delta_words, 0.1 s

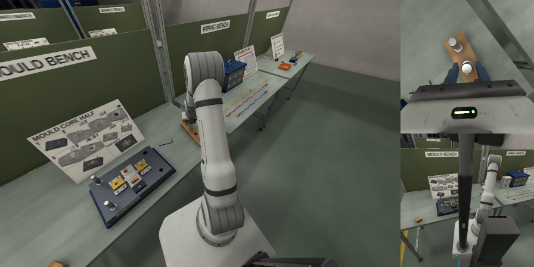R -67 629 692, -8 92 38, 98 1 20, 41. Base. Head -29 47. Camera 714, 0 73 68, 100 0 0

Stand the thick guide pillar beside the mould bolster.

R right 0 close 40 B500500500 E500501
